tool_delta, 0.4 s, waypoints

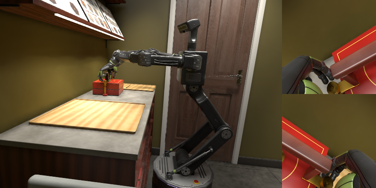R -254 209 1634, 0 100 0, -99 0 14, 16, tips 15 31 124, 25 61 125, 5 63 125, -10 43 56, -22 42 51. L -271 207 1388, 0 100 0, 100 0 5, 34, tips 15 -22 124, 24 -71 125, 6 -72 125, -10 -40 66, -21 -40 59. Base. Camera 1196, 1 22 98, 100 -4 0

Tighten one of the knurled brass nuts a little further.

R500500499500500501485t509535484i496481492m500482491r500500500l500500500 L505501501500500480501t500500500i500500500m500500500r500500500l500500500 B500500500
